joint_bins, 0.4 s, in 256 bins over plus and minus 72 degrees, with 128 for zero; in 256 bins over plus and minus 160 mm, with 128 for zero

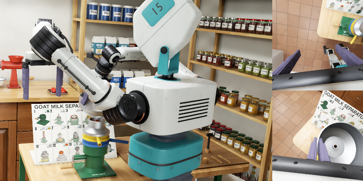R joints 116 3 -89 96 -93 86 84, 454 87 1152, 49 9 -87, 19 -98 0, 6. L joints -25 135 42 93 -49 94 -149, 426 310 1208, 0 0 -100, 0 -100 0, 128. Torso joints 407. Base. Camera -799 1010 1530, 70 -69 -20, -69 -72 8

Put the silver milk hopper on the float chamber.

125 127 125 130 125 126 130 0 128 128 128 128 128 128 128 255 128 128 128 128
